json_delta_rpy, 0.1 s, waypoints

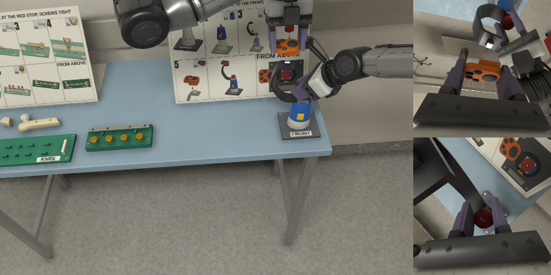R 139 -95 946, 36 54 -76, 83 -56 0, 31. L 135 -42 1099, -34 -1 -94, 3 -100 0, 55. Camera -539 96 1637, 61 7 -79, 1 -100 -8

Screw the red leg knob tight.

{"right": {"position": {"x": 2.0, "y": 0.0, "z": -2.0}, "rotation": {"roll": 0.0, "pitch": 0.0, "yaw": -13.3}, "grip": 0.00}, "left": {"position": {"x": -0.2, "y": 0.7, "z": 1.1}, "rotation": {"roll": -0.2, "pitch": 0.0, "yaw": 0.7}, "grip": 0.48}}
